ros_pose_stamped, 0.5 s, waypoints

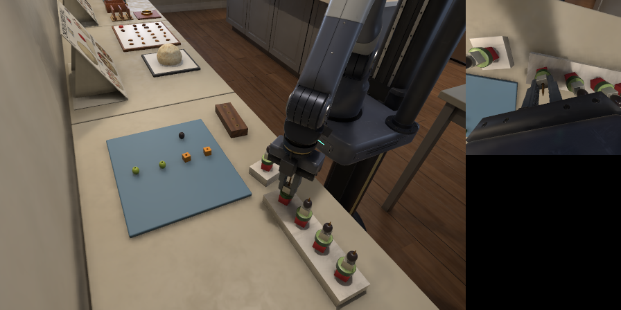R 372 204 82, 0 0 -100, -48 88 0, 19. Base. Camera 714 554 590, -35 -66 -66, -90 43 5
pose: {position: {x: 0.3722, y: 0.2037, z: 0.0821}, orientation: {x: 0.245, y: -0.969, z: 0.000, w: 0.000}}
gripper: {position: 0.0195}
base: {forward: 0.0000, left: 0.0000, turn_left: 0.000}

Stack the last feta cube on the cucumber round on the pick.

pose: {position: {x: 0.3723, y: 0.2036, z: 0.0818}, orientation: {x: 0.251, y: -0.968, z: -0.001, w: 0.001}}
gripper: {position: 0.0325}
base: {forward: 0.0001, left: 0.0002, turn_left: 0.001}
